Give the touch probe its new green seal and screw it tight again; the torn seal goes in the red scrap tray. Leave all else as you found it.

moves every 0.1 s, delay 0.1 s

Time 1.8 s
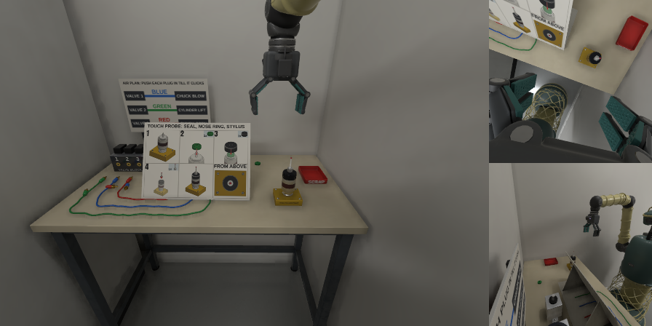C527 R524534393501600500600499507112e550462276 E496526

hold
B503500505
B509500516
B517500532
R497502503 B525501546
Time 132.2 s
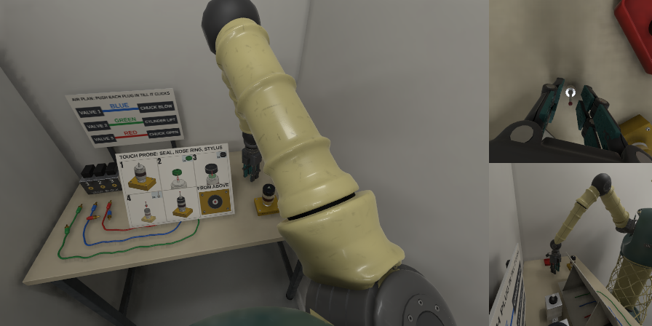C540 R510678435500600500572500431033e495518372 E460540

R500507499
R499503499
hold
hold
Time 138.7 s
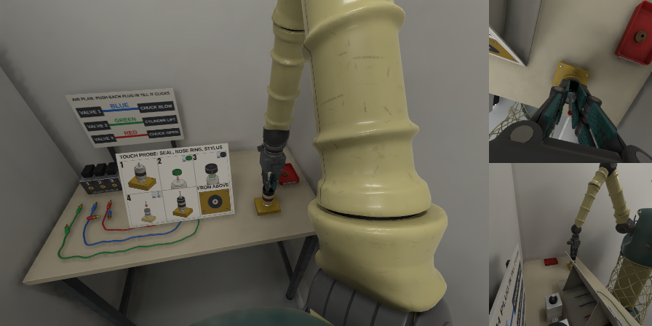C540 R526649394500600500599500514015e525479349 E460540

R499502499499552500500e462507497
R499502499499553500500
R499502499499553499500
R499502499499553499500
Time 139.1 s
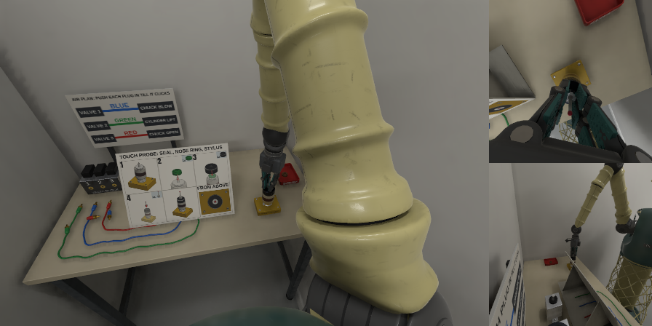C540 R526649394499600501580501439015e510481347 E460540

R499502499499552500500
R499502499499552500500
R499502499499553500500
R499502499499554500500
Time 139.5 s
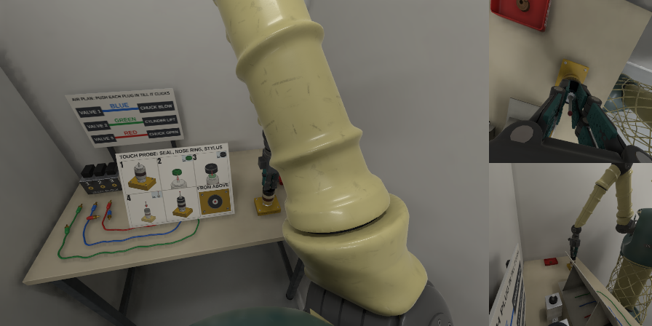C540 R526649394500600500514500401015e493486344 E460540

R499502499499553500500
R499502499499552500500
R499502500499553500500e459526495
R499502500499552500500
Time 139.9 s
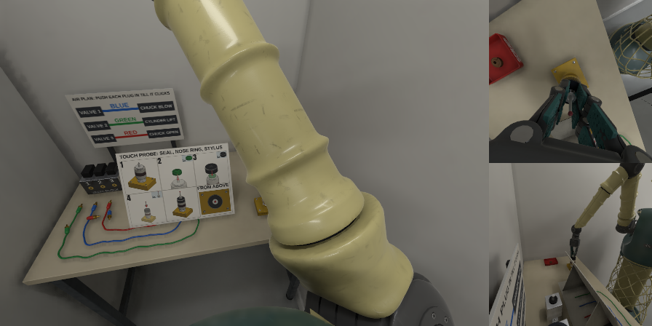C540 R526649394500600501439500421015e476495342 E460540

R499502500499553500500
R499502500499553500500e471524495
R499502500499550500500
R499500500499531500500
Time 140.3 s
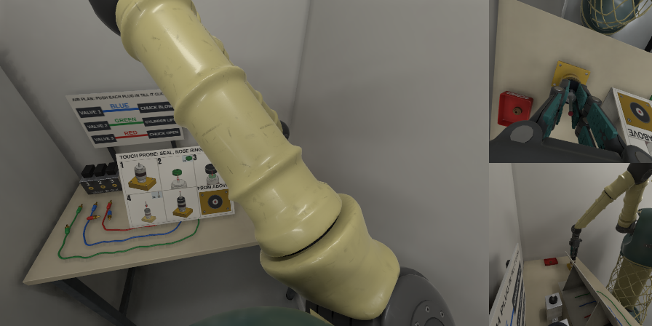C540 R526649394500600500401500487015e463505339 E460540

R499497499
R499497499500502500500
hold
hold
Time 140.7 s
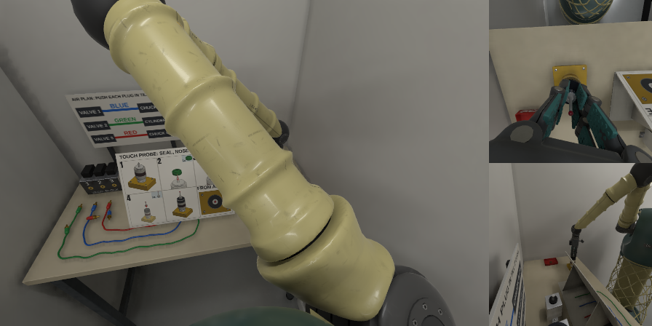C540 R526649393500600500401500515015e459507338 E460540

R499499500500499500515
R499500500500494500513
R499501500500477500500e508494503
R500500499500459500500
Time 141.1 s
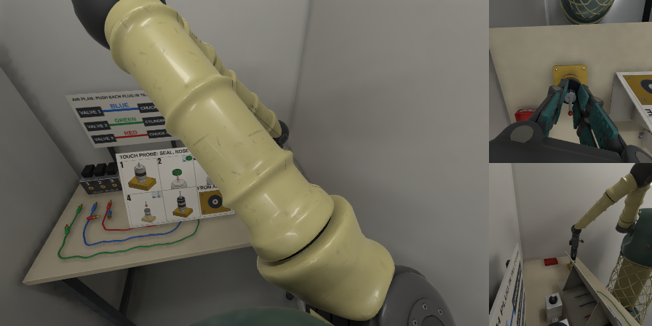C540 R526649394500600500401500511028e460507339 E460540

R500500499500450500500e523481504
R500500499500448500500
R500499500500449500500e529480506
R500499500500448500500
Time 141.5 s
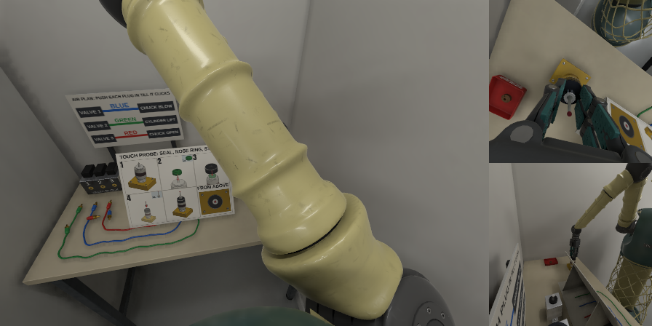C540 R526650393500600500416500445028e469500340 E460540

R500500500500448500500e534479506
R500500499500448500500
R500499499500448500500
R500499500500449501500e541482506
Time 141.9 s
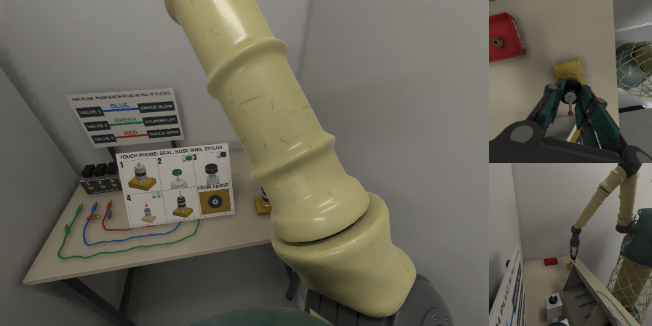C540 R526650393500600500479500402028e484491343 E460540

R500499500500448501500
R500500500501449500500
R499500500501449500500
R499499499500449500500
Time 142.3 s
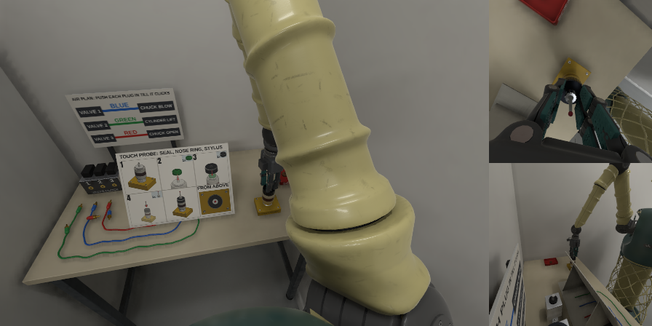C540 R526649394500600500555500416028e502483346 E460540

R500499499500449500500
R500499500500449500500
R500500500500449500500
R500500500501449500500
